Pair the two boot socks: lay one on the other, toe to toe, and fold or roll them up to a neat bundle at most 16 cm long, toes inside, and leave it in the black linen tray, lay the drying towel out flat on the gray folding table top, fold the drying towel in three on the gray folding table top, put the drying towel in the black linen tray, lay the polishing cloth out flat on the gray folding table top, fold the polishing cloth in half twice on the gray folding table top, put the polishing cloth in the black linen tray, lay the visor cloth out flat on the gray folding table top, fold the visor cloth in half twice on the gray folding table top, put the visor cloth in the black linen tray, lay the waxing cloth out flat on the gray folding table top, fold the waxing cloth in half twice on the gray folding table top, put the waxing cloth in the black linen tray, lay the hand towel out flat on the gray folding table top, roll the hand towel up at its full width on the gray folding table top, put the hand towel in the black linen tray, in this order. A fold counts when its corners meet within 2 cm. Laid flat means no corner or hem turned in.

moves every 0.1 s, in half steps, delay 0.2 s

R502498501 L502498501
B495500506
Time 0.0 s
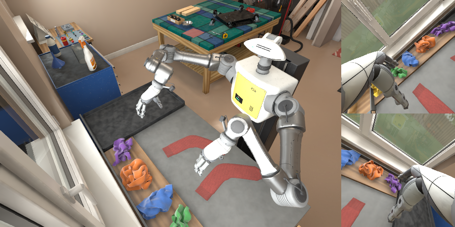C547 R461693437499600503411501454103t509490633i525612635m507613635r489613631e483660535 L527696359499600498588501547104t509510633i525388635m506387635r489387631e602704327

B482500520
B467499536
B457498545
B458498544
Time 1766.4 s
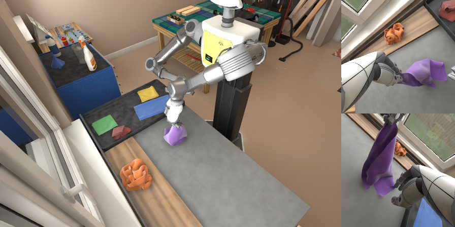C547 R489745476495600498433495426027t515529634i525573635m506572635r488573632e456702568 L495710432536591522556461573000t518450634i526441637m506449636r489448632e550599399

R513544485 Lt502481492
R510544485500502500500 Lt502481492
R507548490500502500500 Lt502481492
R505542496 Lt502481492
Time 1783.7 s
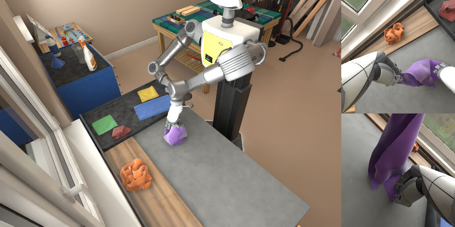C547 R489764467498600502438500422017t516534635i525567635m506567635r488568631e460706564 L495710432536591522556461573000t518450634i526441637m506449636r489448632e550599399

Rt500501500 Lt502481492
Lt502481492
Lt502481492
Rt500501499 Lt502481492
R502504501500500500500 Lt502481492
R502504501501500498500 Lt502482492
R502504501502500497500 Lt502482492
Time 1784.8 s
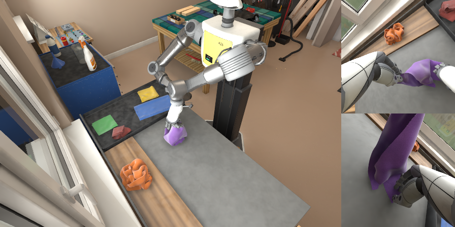C547 R489765467500600503438502422016t516534634i524567635m506567635r488568631e459706563 L495710432536591522556461573000t518450634i526441637m506449636r489448632e550599399

Rt500507498i500496499r500497500 Lt502481492
Rt499502500i500499500m500499500 Lt502481492
Rt499498501i500501501 Lt502481492
Rt499496501m500501501r500499500 Lt502481492
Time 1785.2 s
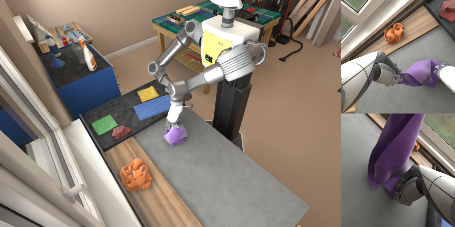C547 R489765467500600503438502422003t518543631i524562634m506564634r488562631e459706564 L495711432536591522556461573000t518450634i526441637m506449636r489448632e550599399

Rt499496501i500502501 Lt502481492
Rr500499500 Lt502481492
Rt499498501 Lt502481492
R502502501t499498501 Lt502481492
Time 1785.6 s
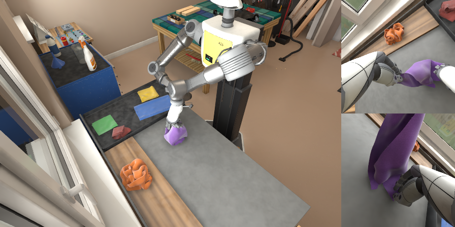C547 R489765467500600503438502422008t517539633i524562634m506564634r488561631e459706563 L495710432536591522556461573000t518450634i526441637m506449636r489448632e550599399

Ri500502501 Lt502481492
Rt499500500i500501501m500500501r500499500 Lt502481492
Rt500505499i500499500m500499500 Lt502481492
Rt500507498i500498499m500498500 Lt502482492
Rt500507498i500497499m500498500r500499500 Lt502482492
R502504501t500504499 Lt502481492
Rt499502499 Lt502481492
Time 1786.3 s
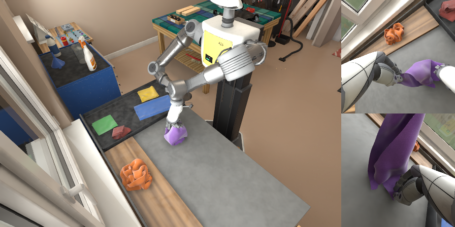C547 R489765467500600503438502422002t517543632i524560634m506562634r488560631e459706563 L495711432536591522556461573000t518450634i526441637m506449636r489448632e550599399

R502504504t499502499r500499500 Lt502481492
Rt499502499m500499500 Lt502481492
Rt499502500 Lt502481492
Rt499502500 Lt502481492
Rt499502500 Lt502481492
Rt500505498i500497499m500499500r500499500 Lt502481492
Rt500511495i499493498m500497499 Lt502481492
Rt501512495 Lt502481492
Rt501512495i499493498 Lt502481492
Rt500512496m500497499r500499500 Lt502481492
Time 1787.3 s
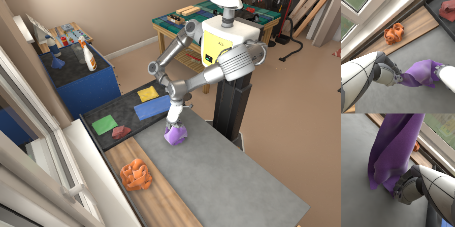C547 R489765467500600503438502422000t518545632i524559634m506560634r488558631e459706564 L495710432536591522556461573000t518450634i526441637m506449636r489448632e550599399

Rt500508497i499494498m500498500r500499500 Lt502481492
Rt500508497 Lt502481492
Rt500508497r500499500 Lt502481492
R502496501t500509497i499493498r500499500 Lt502482492
R500484503t500509497m500498500 Lt502482492
R499466504499500502500t500509496m500498499r500499500 Lt502481492
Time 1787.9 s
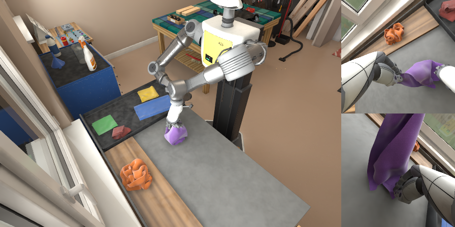C547 R489765467500600503438502422000t519550631i524557634m506557633r488557631e459706564 L495710432536591522556461573000t518450634i526441637m506449636r489448632e550599399

R499450504498500503500t500509496i499491497m500497499r500498500 Lt502481492
R498444506t500510496e483478496 Lt502481492
R497444508499502502500t498492504i500501501m500502502 Lt502481492
R503502500500500500500t499495504i500498501m500498502r500497500 Lt502481492
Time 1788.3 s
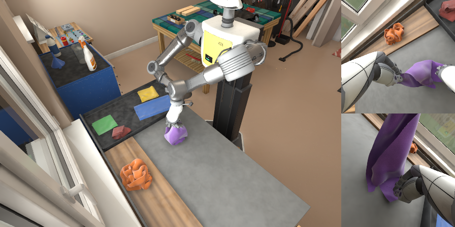C547 R488759467499600502438501422000t519550631i525557635m506556633r488556631e458705564 L495710432536591522556460573000t518450634i526441637m506449636r489448632e550599399

Rt499497502i500496500r500497500 Lt502481492
Rt500504498i499495498m500498499r500501500 Lt502481492
Rt501511496i498493497m500496498r500503500 Lt502481492
R500500503t502521492i497489495m500494497 Lt502481492
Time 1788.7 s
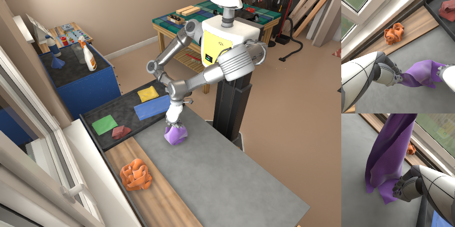C547 R488756468499600502438501422000t518545635i525556636m506555636r488552631e458704564 L495711432536591522556460573000t518450634i526441637m506449636r489448632e550599399

Rt502520493 Lt502481492
R499498504497500498500t501516493i498490496m500497498r500501500 L500494503t502481492
R498490510493502493500t500503497i499499498m500504499r500507500 L502484504t502481492
R493482517489504488500t498488500i500512501m500512501r500508499 L504470508499500502500t502482492
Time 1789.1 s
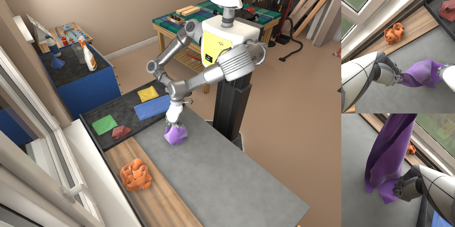C547 R488756468499600502438501422000t518548634i525556635m507554635r488555631e458704564 L495710432536591522556461573000t518450634i526441637m506449636r489448632e550599399

R490476525484506481500t497482501i501514501m500510501r500512500 L505456511t502482492
R487474530479506478500i501512501m500512501r500510500 L504450512497500500500t502481492
R484474533477506477500i500505500r500508501e494484581 L502448511497500500500t502481492
R484474530479506478500i499502499r500504500 L502448511499500502500t502481492
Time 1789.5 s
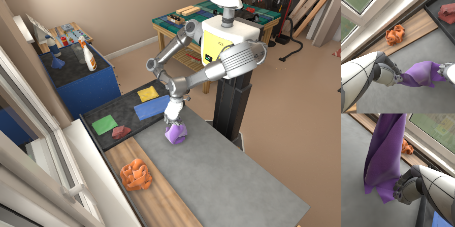C547 R487753470508600494436500423008t517540633i525565636m507563635r488564631e457703572 L496705433535591521556461573000t518450634i526441637m506449636r489448632e552595400

R486474527479506478500 L502448511499500502500t502481492
R488476524477508477500 L502448511496500502500t502481492e510464517
R487478522476508478500 L502450511t502481492
R488480521476508478500 L504450512497500500500t502481492
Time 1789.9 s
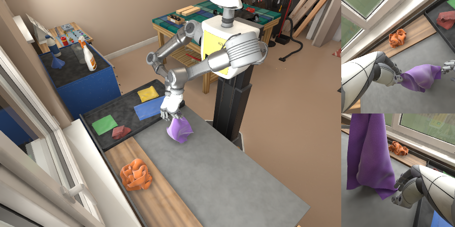C547 R484747475524595479433500426023t515530634i525570635m507570635r488571631e456700589 L496694435534592520556463574000t518450634i526441637m506449636r489448632e556588402

R489482519476508478500 L504450512499500502500t502481492
R490484518475510480500 L505450511498502503500t502481492
R490484515475510480500 L503450510t502481492
R491484513475510480500e532506545 L502450511497500500500t502481492e511470520
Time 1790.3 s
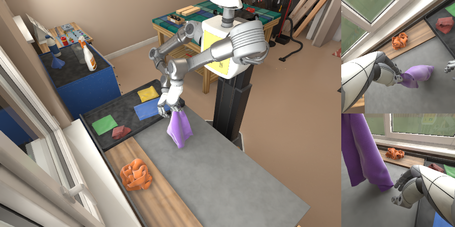C547 R482742479537585462428499430024t515530634i525571635m507570635r488572631e460699603 L496684437532593518557466575000t518450634i526441637m506449636r489448632e559581405

R491486513476508478500 L502450514496500502500t502481492
R491486513476508478500 L502450514496500502500t502481492
R492488511475510480500 L502450511t502481492
R494490508478510482500 L503454510497500500500t502481492
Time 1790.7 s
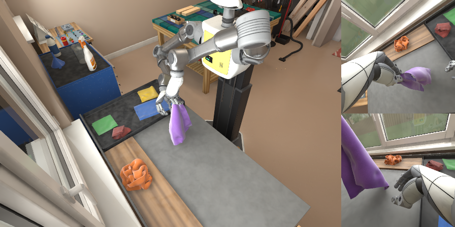C547 R480738481546570445424499435024t515530634i525571635m507570635r488572631e467701614 L496673440531594516558468575000t518450634i526441637m506449636r489448632e563575408

R497494505483508486500 L501464508t502481492
R499496502489504492500 L501476506499500502500t502481492
R500498500495502497500 L500488503t502481492
Lt502481492
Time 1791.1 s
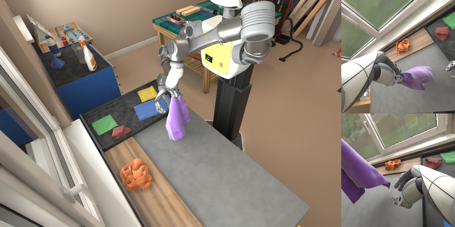C547 R478735482551555433420500440024t515530634i525571635m507570635r488572631e477705620 L496664442530594514558470576000t518450634i526441637m506449636r489448632e566570411

Lt502481492
Lt502481492
R504498501 Lt502481492
Lt502481492
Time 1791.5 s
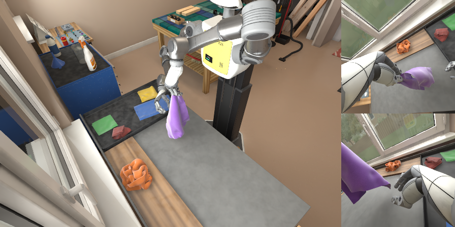C547 R478735482551552432420500440024t515530634i525571635m507570635r488572631e478706620 L495663442530595514558471576000t518450634i526441637m506449636r489448632e566570411

Lt502481492
Lt502481492
Lt502481492
Lt502481492
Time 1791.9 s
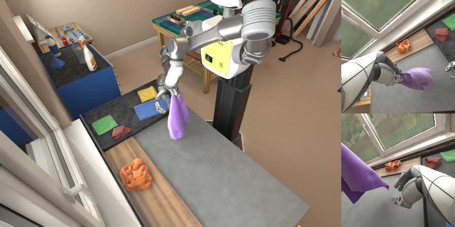C547 R478735482551552432420500441024t515530634i525571635m507570635r488572631e478706620 L495663442530594514558471576000t518450634i526441637m506449636r489448632e566570411

Lt502481492
Lt502481492
R503498500 Lt502481492
Lt502481492
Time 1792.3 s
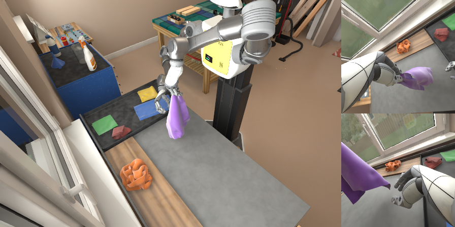C547 R478735482551552432420500441024t515530634i525571635m507570635r488572631e478706620 L495663442530594514558471576000t518450634i526441637m506449636r489448632e566570411

Lt502481492
Lt502481492
Lt502481492
Lt502481492
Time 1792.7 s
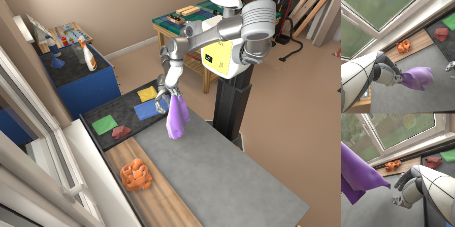C547 R478735482551552432420500441024t515530634i525571635m507570635r488572631e478706620 L495663442530594514558471576000t518450634i526441637m506449636r489448632e566570411

Lt502481492
Lt502481492
Lt502481492
Lt502481492
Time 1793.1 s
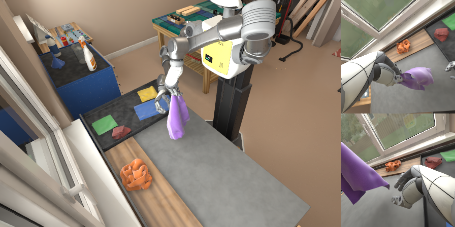C547 R478735482551552432420500441024t515530634i525571635m507570635r488572631e478706620 L495663442530594514558471576000t518450634i526441637m506449636r489448632e566570411

Lt502481492
R504498501498502499500 L504498498500498500500t502481492
R507498500498504499500 L502498497500492500500t502481492
R512496501497508500500 L502498494500486500500t502481492
R514494500497510500500 L500500493500482500500t502481492
R518494503498512499500 L501500491499478502500t502481492
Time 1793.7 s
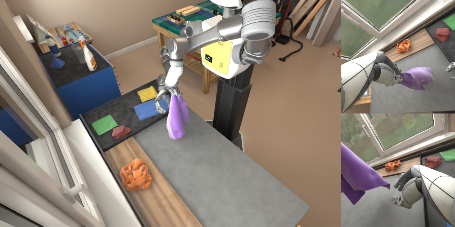C547 R479735482550551431419501442024t515530634i525571635m507570635r488572631e480708620 L495663442529594515556470577000t518450634i526441637m506449636r489448632e566570411

R516494502497512498500 L500500490499478502500t502481492e490494510
R516494499496512499500 L499498492500478500500t502481492
R518494498496512499500 L499498492500478500500t502481492
R518494498498512499500 L500500493500478500500t502481492
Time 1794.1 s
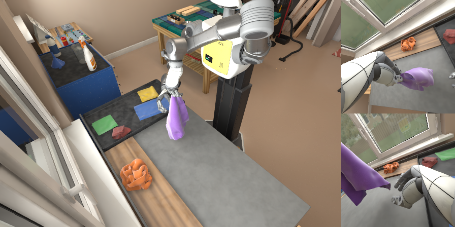C547 R481734482545550426414500448024t515530634i525571635m507570635r488572631e489713621 L495663440526595519544471585000t518450634i526441637m506449636r489448632e565569413

R517494497498512499500 L500498493500478500500t502481492
R517494497496512499500 L502498494498478499500t502481492
R518494498496512499500 L502498494498478499500t502482492
R520494497497512498500 L502498494500478500500t502482492
